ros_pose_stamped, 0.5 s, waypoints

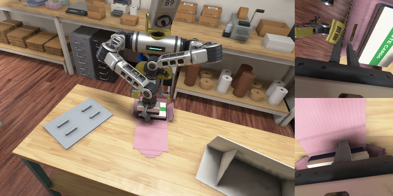R 487 9 15, 1 0 -100, 5 -100 0, 0. L 307 1 51, 0 -1 -100, 100 4 0, 16. Base. Camera 1106 27 750, -73 -4 -68, -11 99 7
right_pose: {position: {x: 0.4872, y: 0.0087, z: 0.0147}, orientation: {x: -1.000, y: -0.023, z: -0.006, w: 0.002}}
right_gripper: {position: 0.0000}
left_pose: {position: {x: 0.3074, y: 0.0011, z: 0.0514}, orientation: {x: 0.692, y: 0.722, z: -0.001, w: 0.003}}
left_gripper: {position: 0.0160}
base: {forward: 0.0000, left: 0.0000, turn_left: 0.000}

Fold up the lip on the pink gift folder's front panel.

right_pose: {position: {x: 0.4851, y: 0.0083, z: 0.0047}, orientation: {x: -1.000, y: -0.024, z: -0.001, w: 0.002}}
left_pose: {position: {x: 0.3085, y: 0.0027, z: 0.0489}, orientation: {x: 0.691, y: 0.721, z: 0.041, w: 0.038}}
left_gripper: {position: 0.0383}
base: {forward: 0.0001, left: -0.0001, turn_left: 0.000}
